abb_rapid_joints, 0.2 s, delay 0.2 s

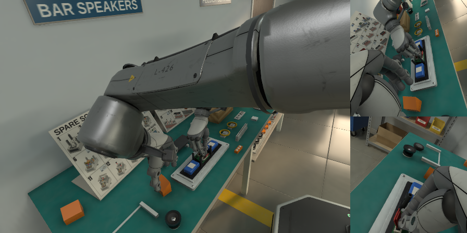R joints 67 12 -72 76 84 -48 -8, 583 201 52, -21 7 -98, 18 98 3, 0, tips 17 45 135, 18 57 136, 6 47 75, -11 45 66. L joints 84 89 -96 88 144 -63 -81, 566 486 218, 0 0 -100, -21 98 0, 66, tips 12 -10 134, 26 -92 135, 7 -92 135, -11 -44 71. Torso joints 705. Base. Camera 347 744 565, 48 -73 -49, -86 -49 -11
T_ROB_R: MoveAbsJ [67.0,12.2,-72.2,76.0,84.4,-47.9,-8.2], vmax, fine, tool0;
T_ROB_R: g_MoveTo 0.0;
T_ROB_R: Set_thumb [17.5,44.6,134.8];
T_ROB_R: Set_index [18.0,56.9,135.7];
T_ROB_R: Set_middle [6.5,46.9,74.6];
T_ROB_R: Set_ring [-10.6,44.6,66.1];
T_ROB_L: MoveAbsJ [83.6,89.5,-95.7,88.4,143.8,-62.7,-80.7], vmax, fine, tool0;
T_ROB_L: g_MoveTo 66.2;
T_ROB_L: Set_thumb [11.9,-9.7,133.6];
T_ROB_L: Set_index [25.7,-92.0,135.1];
T_ROB_L: Set_middle [6.7,-92.3,135.4];
T_ROB_L: Set_ring [-10.6,-43.7,71.3];
Set_torso [705.1];
Set_base [0.0,0.0,0.0];

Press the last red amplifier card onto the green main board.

T_ROB_R: MoveAbsJ [67.0,12.4,-72.5,76.4,83.9,-47.8,-7.7], vmax, fine, tool0;
T_ROB_R: Set_thumb [18.4,50.1,133.3];
T_ROB_R: Set_index [18.5,52.0,134.1];
T_ROB_R: Set_middle [6.4,46.8,74.5];
T_ROB_R: Set_ring [-10.6,44.5,66.1];
T_ROB_L: g_MoveTo 66.4;
T_ROB_L: Set_thumb [12.2,-9.8,133.6];
T_ROB_L: Set_index [25.7,-91.6,135.1];
T_ROB_L: Set_middle [6.6,-92.5,135.4];
T_ROB_L: Set_ring [-10.5,-43.7,71.4];
Set_base [0.0,-0.1,0.0];
